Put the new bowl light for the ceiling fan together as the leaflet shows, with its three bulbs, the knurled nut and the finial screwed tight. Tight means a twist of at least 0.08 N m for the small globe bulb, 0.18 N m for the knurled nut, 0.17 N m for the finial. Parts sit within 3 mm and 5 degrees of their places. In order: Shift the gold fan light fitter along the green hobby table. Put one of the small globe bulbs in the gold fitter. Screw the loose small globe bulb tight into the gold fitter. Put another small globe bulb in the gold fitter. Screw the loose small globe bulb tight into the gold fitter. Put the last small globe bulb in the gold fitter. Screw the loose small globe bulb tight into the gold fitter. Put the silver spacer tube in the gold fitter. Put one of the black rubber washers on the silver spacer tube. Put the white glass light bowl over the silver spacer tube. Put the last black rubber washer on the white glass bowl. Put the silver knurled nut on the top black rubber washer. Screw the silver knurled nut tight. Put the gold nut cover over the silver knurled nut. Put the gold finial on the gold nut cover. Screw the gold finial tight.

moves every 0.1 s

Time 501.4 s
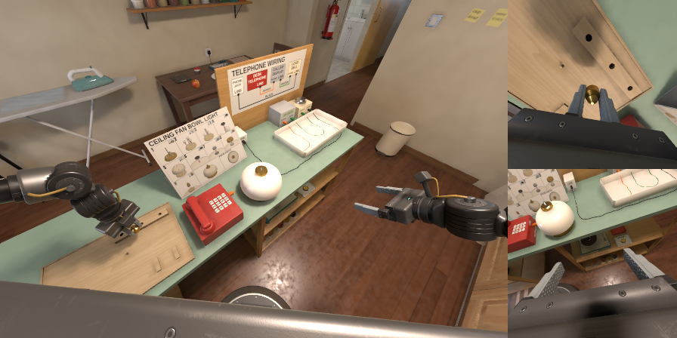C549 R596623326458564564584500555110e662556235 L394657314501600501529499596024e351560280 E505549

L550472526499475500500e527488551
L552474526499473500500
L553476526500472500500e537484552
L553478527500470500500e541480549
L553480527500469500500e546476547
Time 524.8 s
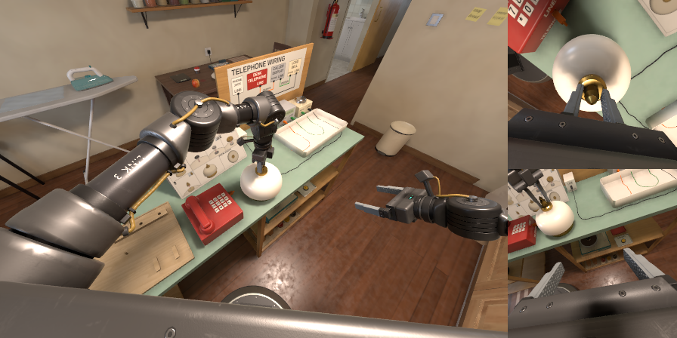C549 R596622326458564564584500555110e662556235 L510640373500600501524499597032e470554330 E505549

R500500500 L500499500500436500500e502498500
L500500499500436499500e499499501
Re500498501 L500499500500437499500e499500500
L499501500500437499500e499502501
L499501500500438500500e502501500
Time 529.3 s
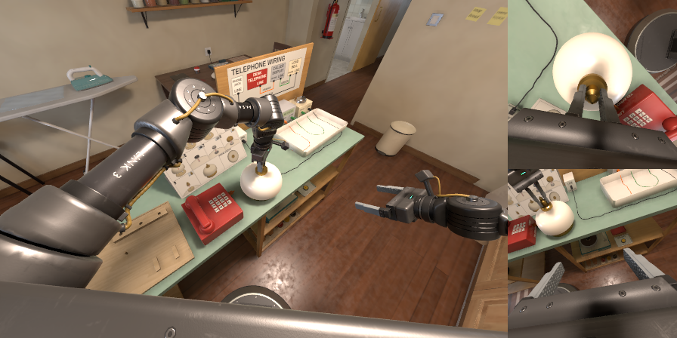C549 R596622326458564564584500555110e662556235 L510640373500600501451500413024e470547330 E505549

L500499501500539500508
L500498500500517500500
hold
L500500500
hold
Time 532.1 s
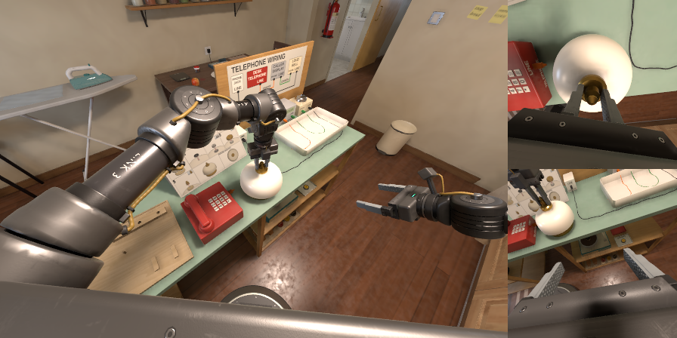C549 R596620326458565564584501555110e662555234 L510638373500600500591500541032e470552330 E505549

L499499500500440500500e501499499
Re500501500 L499502499500439500500e501502500
L500500499500439500500e500501500
L500499500500439499500e499500501
Re499500500 L500502499500440500500e501502499
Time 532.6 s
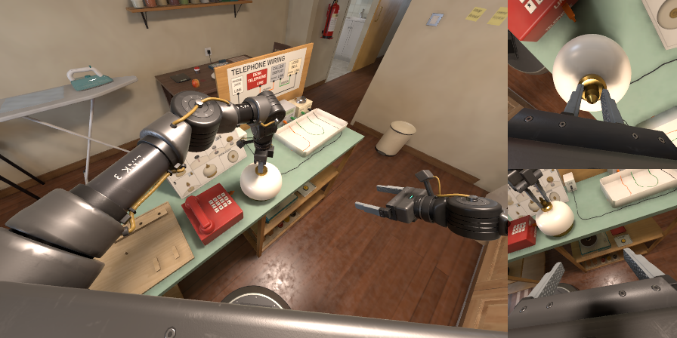C549 R596622326458564564584500555110e662555235 L510640373500600501519499598032e470554330 E505549

L500500501500440500500e500500500
Re500504498 L500501500500440500500e501500499
L500498500500439499500e498499501
L500499500501439499495e498500501
Re499500500 L498503500500440500500e500502499
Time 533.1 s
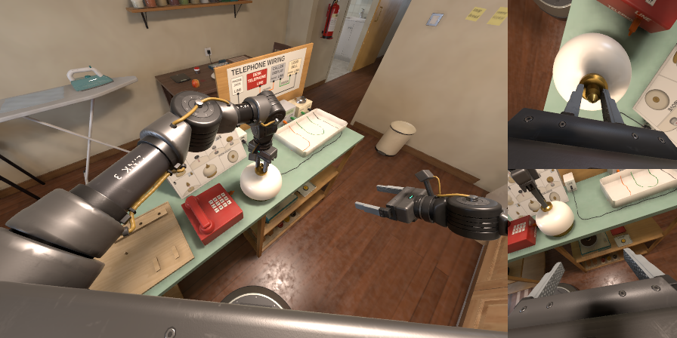C549 R596623326458564564584500555110e662555235 L510641373500600501417499556032e470555330 E505549

L499500501500443499500
L500500500500463499495
hold
L500499500500498500495
hold
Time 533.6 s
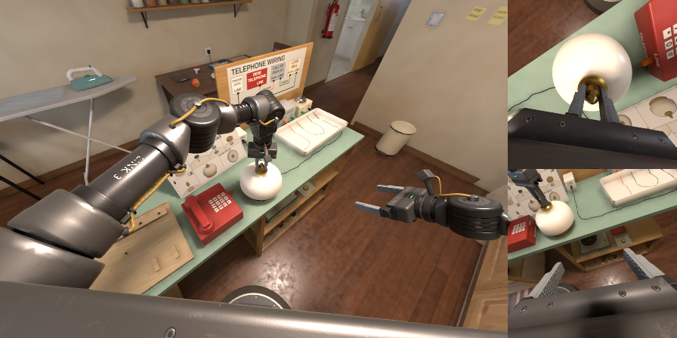C549 R596622326458564564584500555110e662555235 L510640373500600501400500505024e470555330 E505549

hold
hold
hold
L500499500500524500500
L500499500500547501500
L500499500500559501500
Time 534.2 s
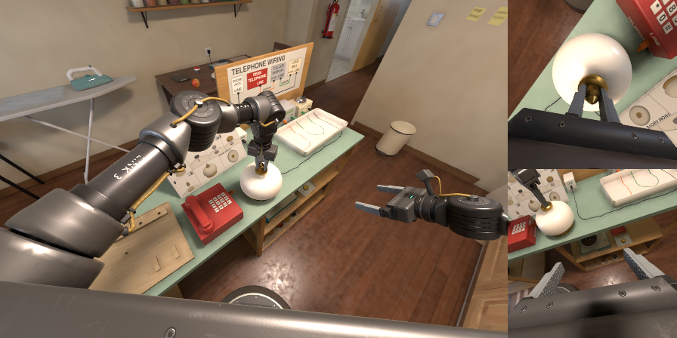C549 R596622326458564564584500555110e662555235 L510640373500600501411500545024e470554330 E505549

L500499500500561501500
L500499500500561501500e502484500
L500499500500560501500
L500499500500560501500e502493500
L500499500501560501500e499499501
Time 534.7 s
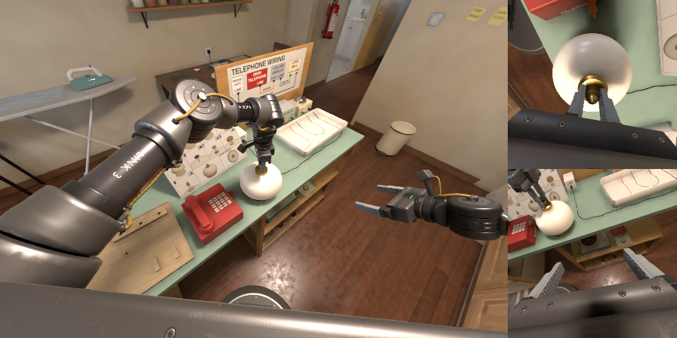C549 R596621326458564564584500555110e662555235 L510640373500600500495500600024e470548330 E505549

L499499500501561500500e499500500
Re500499500 L499499500500561500500e500499500
L499499501500561500500e500499500
L499499501501561501500e500500499
L500499501501561501500e500499500
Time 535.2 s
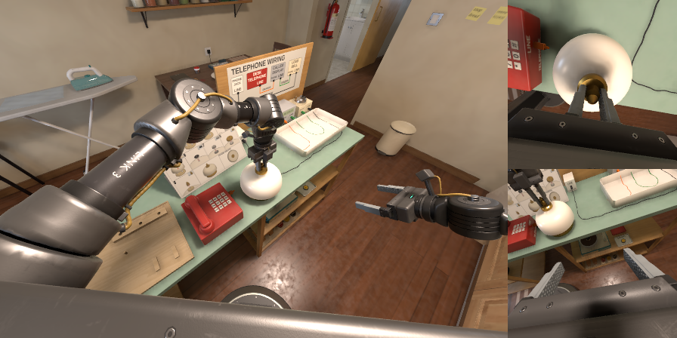C549 R596621326458564564584500555110e662555235 L510640373500600501585500553024e470548330 E505549

L500499501500561500500e501498500
L500499501500562500500e500499501
L500499501500561500500e500501500
L500499501501560500500e498500500
L500499500500562500500e500499500
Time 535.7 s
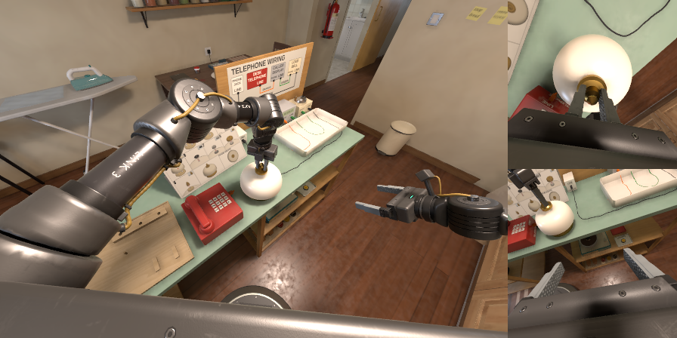C549 R596622326458564564584500555110e662555235 L510640374501600501592500462024e470548330 E505549

L499499499500562501500e501499501
L499500499500561501500e501499500
L499500499500561501500e500499501
L499500500500560501500e500500501
Re500498501 L499500500500561500500e499500500
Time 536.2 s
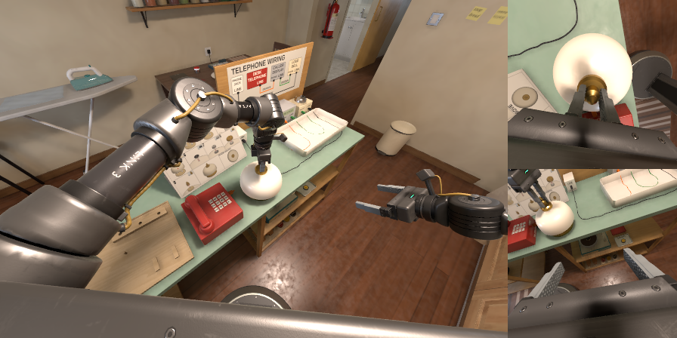C549 R596621326458564564584500555110e662555235 L510639373500600501502501400025e470547330 E505549

L499500500500562500500e498499501
L500500501501562500500
L499500501500557501500
L500500500500538501500
L500500500500516500500
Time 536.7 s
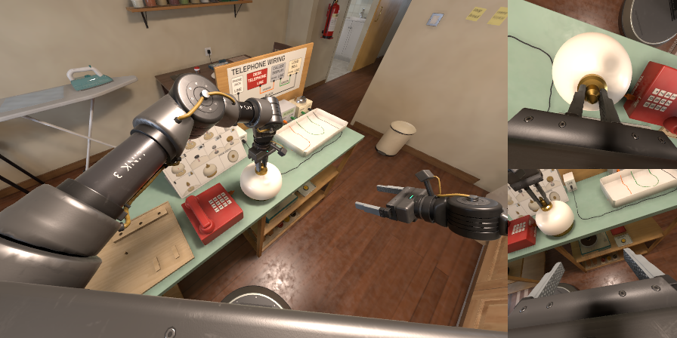C549 R596622326458564564584500555110e662555235 L510640374499600500426500432025e471545329 E505549

hold
hold
L501500500500501500514
L501500500500501500513
hold
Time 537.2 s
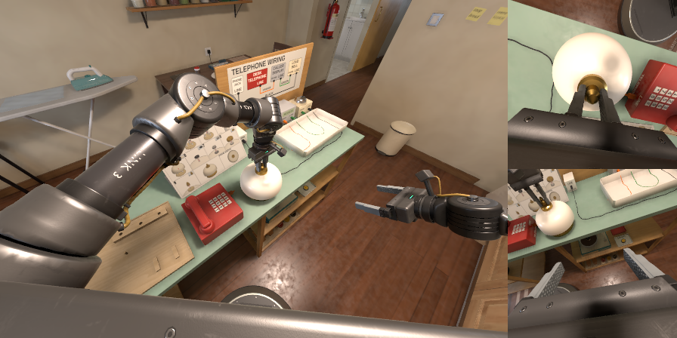C549 R596622326458564564584500555110e662555235 L510640373500600500424500435032e471545329 E505549

L500499500
hold
hold
hold
hold
hold
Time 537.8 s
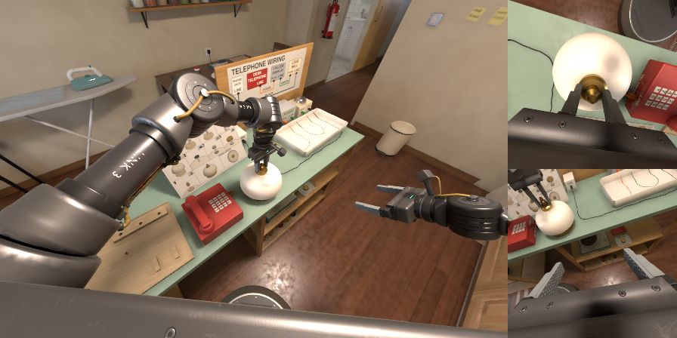C549 R596622326458564564584500555110e662555235 L510640373500600500424500435037e471545329 E505549

L500487500
L498474499501498499540
L491467495503490495540
L482469489504481490540
L475477486505474484540
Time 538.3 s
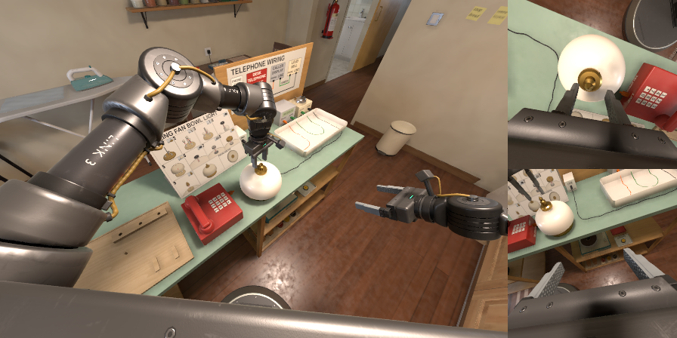C549 R596622326458564564584500555110e661555235 L507629372506600504433507426055e457535332 E505549

L473486485506470480540
L474493485504469478540
L476495485502468477500
L478496485499469476500
L478497486498471475500
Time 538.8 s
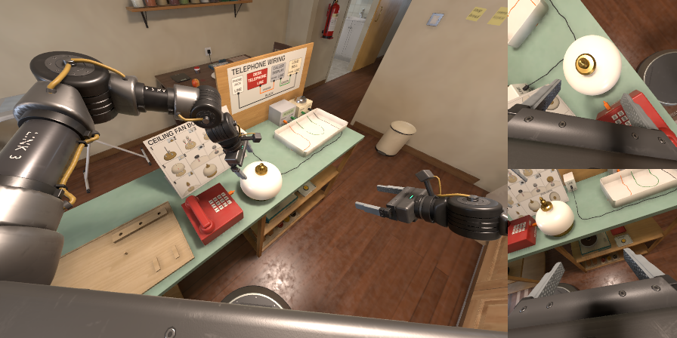C549 R596622326458564564584500555110e662555235 L495624364535591522487528405110e416538332 E505549

L477497486496472474500
L475497485494473473500
L473497483493474472500
L472496483493477473500
L474496485493483478500
